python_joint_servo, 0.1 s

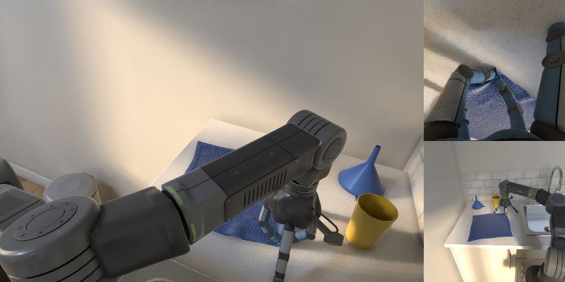R joints -71 -70 -89 77 110 -96 51, 250 -516 924, 0 0 -100, -14 99 0, 0, tips 0 -9 142, 103 0 138, 0 7 141, -103 0 138. Camera -148 -508 1414, 76 31 -57, 41 -91 5
arm.servo_j([-1.247, -1.214, -1.554, 1.337, 1.913, -1.669, 0.896])
arm.gripper.move(0.000)
arm.move_thumb(0.000, -0.009, 0.142)
arm.move_index(0.103, 0.000, 0.138)
arm.move_middle(0.000, 0.007, 0.141)
arm.move_ring(-0.103, 0.000, 0.138)

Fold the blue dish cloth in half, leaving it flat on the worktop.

arm.servo_j([-1.248, -1.212, -1.553, 1.337, 1.915, -1.670, 0.898])
arm.move_thumb(0.000, 0.011, 0.127)
arm.move_index(0.097, 0.000, 0.141)
arm.move_middle(0.000, -0.022, 0.116)
arm.move_ring(-0.097, 0.000, 0.142)
